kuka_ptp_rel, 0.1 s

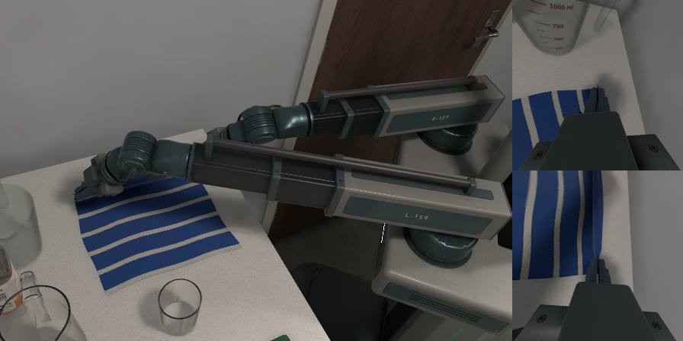R joints -35 61 58 -24 -60 -3, 619 132 967, 60 0 -80, 56 -71 42, 2. L joints 12 95 129 9 -54 29, 804 307 965, 60 1 -80, 56 -72 41, 2. Torso joints 668. Camera 361 856 1836, 9 -66 -74, -94 -30 15

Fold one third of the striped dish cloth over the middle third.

R: PTP_REL {A1 -1.82, A2 0.2, A3 0.2, A4 -0.63, A5 -1.19, A6 1.64}
R: GRIP(3.0)
L: PTP_REL {A1 1.39, A2 -3.1, A3 -3.3, A4 0.87, A5 -0.73, A6 -1.58}
L: GRIP(3.3)
